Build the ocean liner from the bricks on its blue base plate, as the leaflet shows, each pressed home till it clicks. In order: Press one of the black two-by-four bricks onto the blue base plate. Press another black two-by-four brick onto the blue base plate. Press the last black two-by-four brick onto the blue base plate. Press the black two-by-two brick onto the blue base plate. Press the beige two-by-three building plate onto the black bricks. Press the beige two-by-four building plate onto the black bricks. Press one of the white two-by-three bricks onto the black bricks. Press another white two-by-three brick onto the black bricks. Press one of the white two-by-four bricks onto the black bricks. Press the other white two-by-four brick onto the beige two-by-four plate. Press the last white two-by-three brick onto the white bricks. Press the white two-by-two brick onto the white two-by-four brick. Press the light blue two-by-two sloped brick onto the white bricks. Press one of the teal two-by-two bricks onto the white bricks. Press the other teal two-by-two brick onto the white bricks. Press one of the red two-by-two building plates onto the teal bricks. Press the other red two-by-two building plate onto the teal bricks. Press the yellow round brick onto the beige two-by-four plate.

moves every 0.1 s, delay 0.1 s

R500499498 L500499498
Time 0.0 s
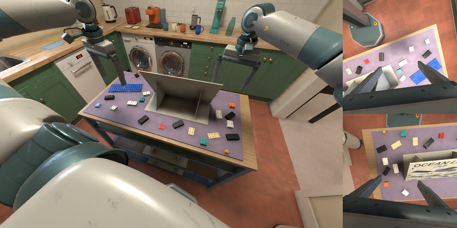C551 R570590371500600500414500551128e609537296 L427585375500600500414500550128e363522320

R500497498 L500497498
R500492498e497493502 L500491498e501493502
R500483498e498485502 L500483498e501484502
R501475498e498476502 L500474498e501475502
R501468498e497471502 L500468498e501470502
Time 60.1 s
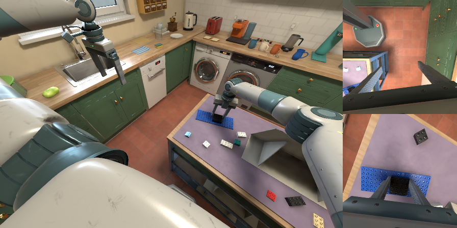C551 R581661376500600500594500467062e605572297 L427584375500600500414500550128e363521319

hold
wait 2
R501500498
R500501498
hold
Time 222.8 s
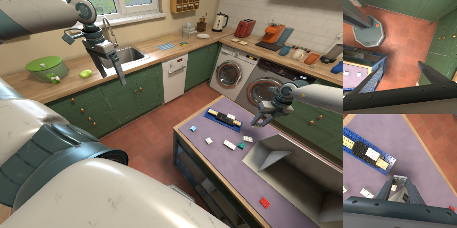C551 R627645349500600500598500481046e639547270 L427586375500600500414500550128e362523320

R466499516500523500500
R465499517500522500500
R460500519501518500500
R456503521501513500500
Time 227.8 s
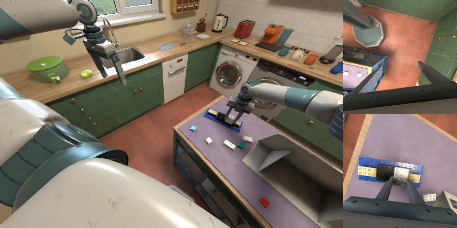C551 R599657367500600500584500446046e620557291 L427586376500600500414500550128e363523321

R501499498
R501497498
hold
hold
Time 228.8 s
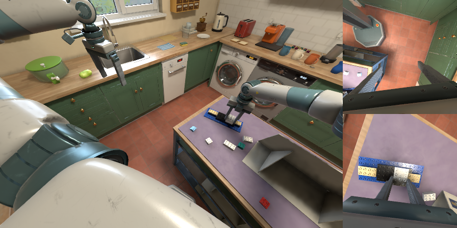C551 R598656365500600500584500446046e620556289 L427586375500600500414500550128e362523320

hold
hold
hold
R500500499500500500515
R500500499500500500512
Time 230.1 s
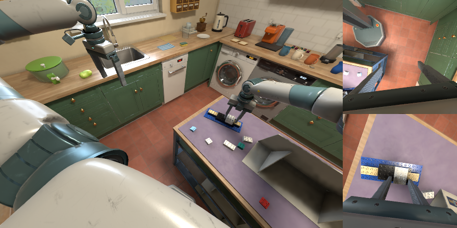C551 R598653365500600500584500446058e620554289 L427586375500600500414500550128e362523320

hold
hold
R500499499
hold
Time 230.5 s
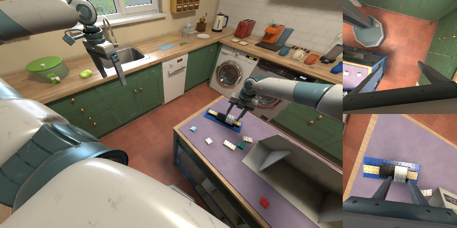C551 R598650365500600500584500446058e621551289 L427586375500600500414500550128e362523320

hold
hold
R499499498
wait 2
R500499499
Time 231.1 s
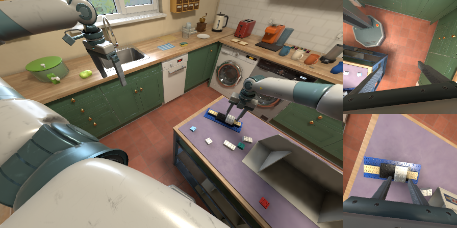C551 R598650365500600500584500446058e621551289 L427586375500600500414500550128e362523320

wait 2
R497498487500501500518
R494497474500503500500
R490495457501505500500
R486495446501506500500
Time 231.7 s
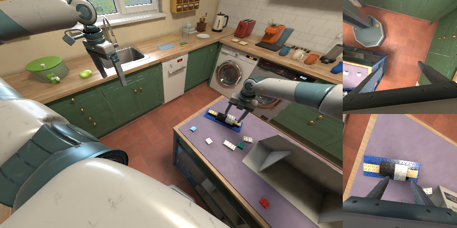C551 R597650362500600500583500445076e623549287 L427586375500600500414500550128e362523320

R482499439500507500500
R479505437499507501500
R478509437499507501500
R480511439499507501500
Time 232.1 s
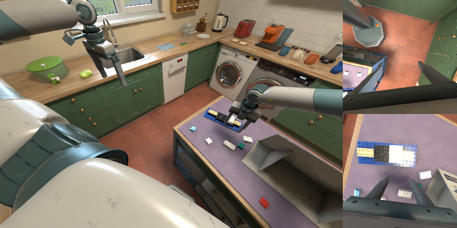C551 R591649344501600501579500439076e632544279 L427586375500600500414500550128e362523320

R488511449
R497512463
R502509479
R502505490
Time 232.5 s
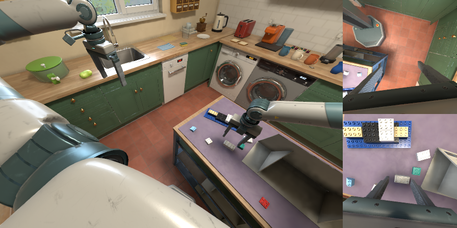C551 R586653326500600501575500434076e638544272 L427586375500600500414500550128e362524320

hold
hold
hold
hold
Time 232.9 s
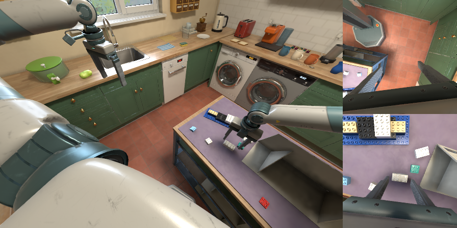C551 R587655324500600500575500434076e638544271 L427586375500600500414500550128e362524320

R500504499
R501510500
R500517500
R500520500
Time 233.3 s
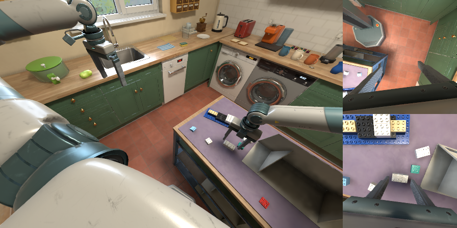C551 R587657324500600500575500434076e638545271 L427586375500600500414500550128e362523320

R500519499
R500516499
R500511499
R501507499
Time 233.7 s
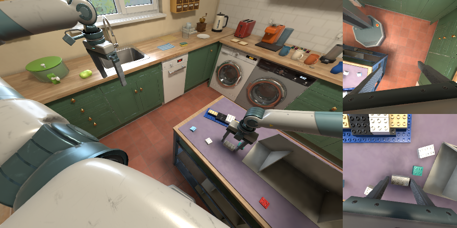C551 R587663324500600500575500434076e638550272 L427586375500600500414500550128e362523320

hold
hold
hold
R500499499500500500460
R500499499500500500460
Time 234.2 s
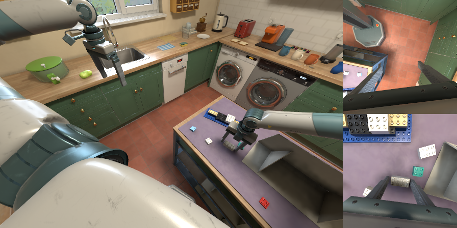C551 R587664324500600500575500434076e637552273 L427586375500600500414500550128e362524320

R500499499500500500460
R500499499501500500490
R500499498501500500490
R500499498500500500490
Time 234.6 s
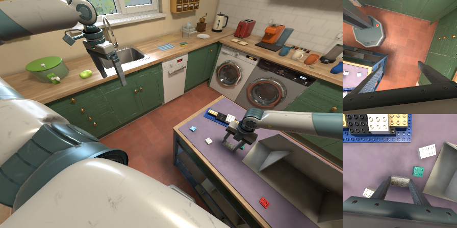C551 R587664325500600500575500434062e637552273 L427586375500600500414500550128e362524320

R500499498500500500500
hold
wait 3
R500488499
R499477501500501500500
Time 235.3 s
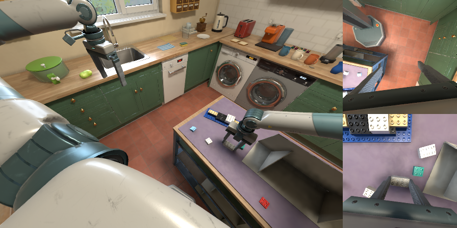C551 R587664324500600500575500434062e637552273 L427586375500600500414500550128e362524320

R494466513500504500500
R489465525500509500500
R485469534500514500500
R485476537500518500500
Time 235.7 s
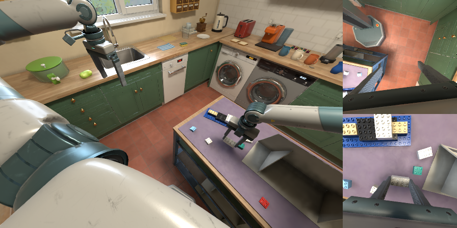C551 R585655328500600500572500431062e636547274 L427586375500600500414500550128e362524320

R490484534500520500500
R494490530500522500500
R497493528501522500500
R497494528501522500500
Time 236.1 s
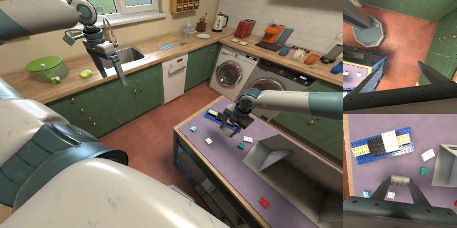C551 R581649340500600500555500416062e630545280 L427586375500600500414500550128e363523320

R496493528501522500500
R495493528500522500500
R495492529500522500500
R497492528500522500500
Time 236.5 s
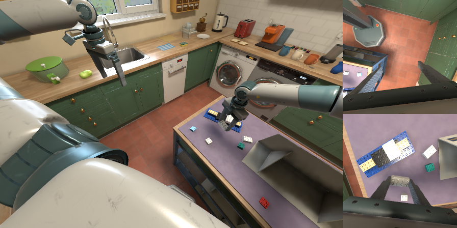C551 R580647350500600500531500405062e624546286 L427586375500600500414500550128e362523320

R500494525501522499500
R503497521501522499500
R505499518501522499500
R506500516501522500500
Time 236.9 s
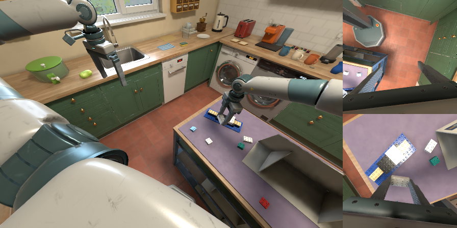C551 R579645359500600500505500400062e619546290 L427586375500600500414500550128e362523320

R507500516501522500500
R508500516501522500500
R507501516500522500500
R507501515500522500500
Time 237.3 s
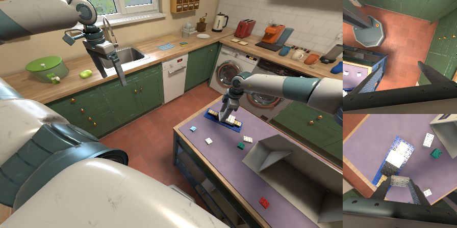C551 R581646366500600500479500402062e615548293 L427586375500600500414500550128e362523320

R508501515500522500500
R510501516501522499500
R518507514501517499500
R525514512501512500500
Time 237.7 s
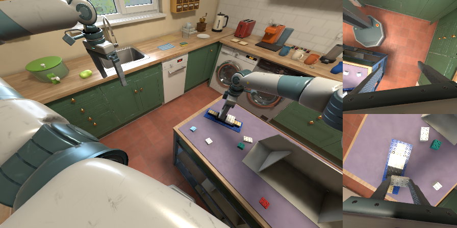C551 R584646371500600500454500411062e612550296 L427586375500600500414500550128e362523320

R522521507
R513523503
R504517499
hold
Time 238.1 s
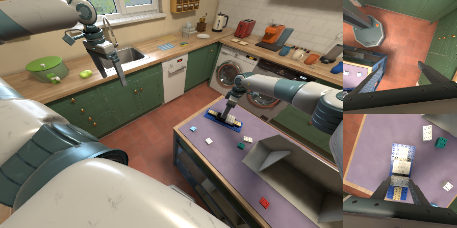C551 R591653375500600500445500416062e610556296 L427586375500600500414500550128e362523320

R500501498500500499500
hold
hold
hold
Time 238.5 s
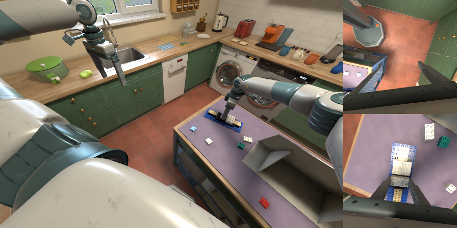C551 R591655375501600500445500416062e609557297 L427586375500600500414500550128e362523320

hold
R502500497
R503501496
R504502496
R503503497
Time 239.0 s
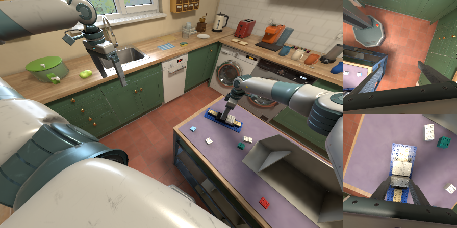C551 R591655375501600500445500416062e610558296 L427586375500600500414500550128e362523320

hold
R501501498
hold
hold
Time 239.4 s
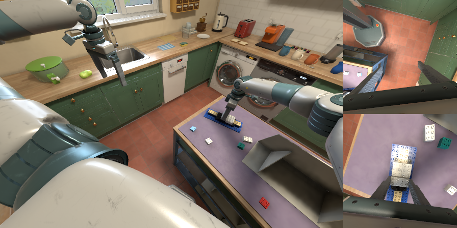C551 R592656374501600500445500416062e610558296 L427586375500600500414500550128e362523320

R501500498
R501501498
R501503497
R500503498
R500503498
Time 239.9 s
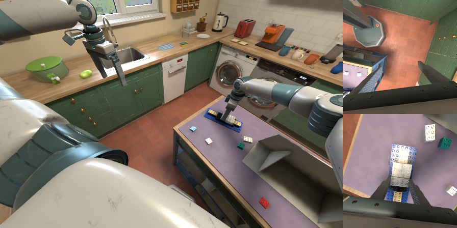C551 R592657374501600500445500416062e610559296 L427586375500600500414500550128e362523320

hold
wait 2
R500505498
R500508499
R500511499
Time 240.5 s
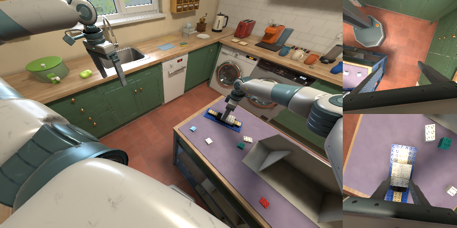C551 R592657374501600500445500416062e610559297 L427586375500600500414500550128e363523320

R500514499
R500516499
R500517499
hold
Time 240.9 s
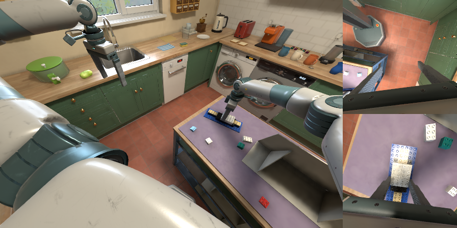C551 R593658375501600500445500416062e610560298 L427586376500600500414500550128e363524321

hold
hold
R500512498
R500507498
R500503498
